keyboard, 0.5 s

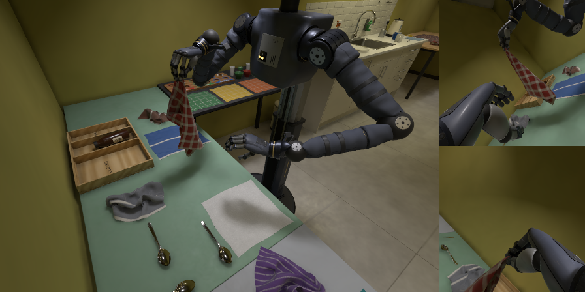R -139 290 786, -34 82 -46, -50 -57 -65, 0, tips 13 42 125, 20 51 126, 3 51 126, -12 47 122, -28 49 109. L 71 521 644, -68 71 21, 68 71 -21, 55, tips 15 -12 124, 21 -82 126, 4 -82 125, -13 -83 122, -27 -84 109. Base. Camera 732, 1 61 79, 100 -2 0

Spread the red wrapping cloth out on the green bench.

-
